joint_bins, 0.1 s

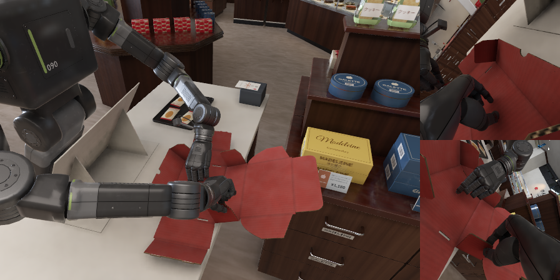R joints 63 33 -83 64 121 -40 -99, 577 -120 883, 41 16 -90, -9 99 14, 0, tips 13 38 124, 18 51 126, 7 45 63, -10 41 57, -22 42 51. L joints 44 22 -65 75 82 -52 -60, 453 1 820, 9 -10 -99, 2 99 -10, 9, tips 15 -30 124, 15 -64 125, 6 -44 74, -10 -41 66, -21 -39 60. Torso joints 390. Base. Camera 667 -560 1470, -22 75 -62, 96 29 1

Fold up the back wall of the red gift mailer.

127 132 127 136 126 131 131 0 128 128 128 128 128 128 128 128 128 128 128 128 128 128 128 128 128 128 128 128 128 128 52 128 128 128 128 128 128 128 128 128 128 128 128 128 128 128 128 128 128 128
